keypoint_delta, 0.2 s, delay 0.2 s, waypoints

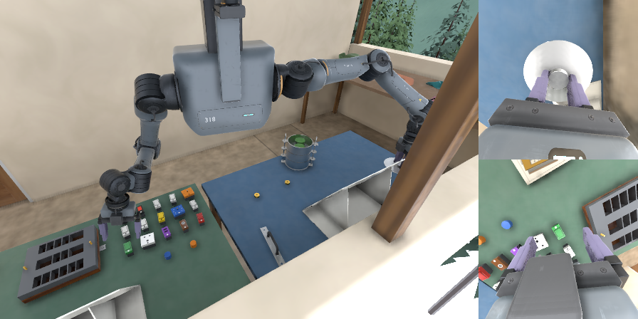R -422 685 494, -14 97 -20, -97 -18 -19, 94. L 758 719 896, 1 100 0, 2 0 -100, 38. Base. Camera 835, -2 60 80, 100 3 0

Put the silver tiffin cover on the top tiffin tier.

R500500499 L443434538498501539499500463 B500500500
